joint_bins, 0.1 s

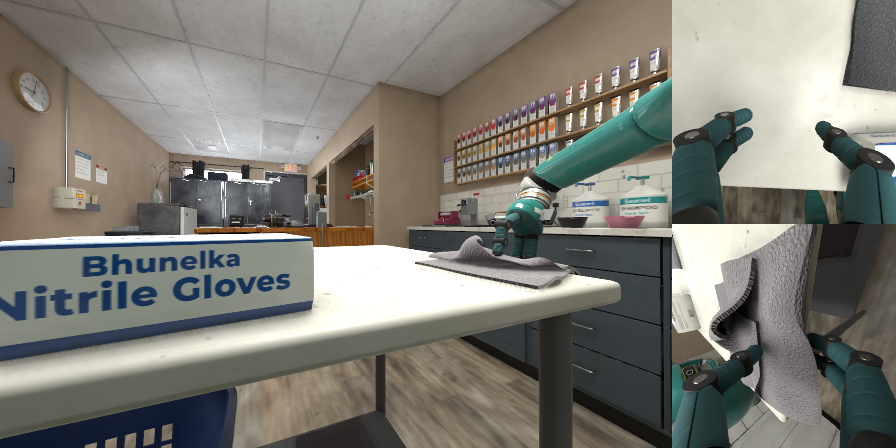R joints 117 94 -113 53 -24 98 -123, 480 -497 857, -9 67 -74, 11 -73 -68, 46, tips 0 -32 145, 12 31 147, -12 31 146. L joints 121 94 -64 117 -81 92 -36, 498 291 971, 29 0 -96, 1 -100 0, 70, tips 0 44 146, 12 -42 147, -12 -43 147. Torso joints 333. Head -20 0. Camera 174 -30 927, 94 -33 0, -33 -94 0

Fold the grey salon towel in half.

128 129 128 128 128 128 129 89 128 130 128 128 126 128 128 126 128 128 128 128 128 128 128 128 141 128 128 128 128 128 128 128 128 128 128 128 128
